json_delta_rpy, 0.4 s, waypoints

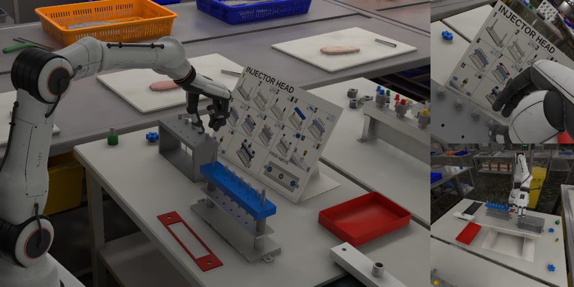R 714 95 1015, 7 -2 -100, 98 -17 7, 23, tips 21 44 177, 34 89 178, 9 89 178, -14 57 94, -30 56 85. Base. Camera -425 -1088 1811, 62 63 -46, 72 -69 4

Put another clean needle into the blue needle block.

{"arm": {"position": {"x": 0.8, "y": -1.3, "z": -23.7}, "thumb": {"thumb_x": 0.1, "thumb_y": -0.1, "thumb_z": 0.0}, "index": {"index_x": 0.0, "index_y": 0.1, "index_z": 0.0}, "ring": {"ring_x": 0.0, "ring_y": 0.0, "ring_z": 0.1}, "little": {"little_x": 0.6, "little_y": -0.4, "little_z": -0.6}}, "base": {"forward": 0.0, "left": -0.1, "turn_left": 0.0}}
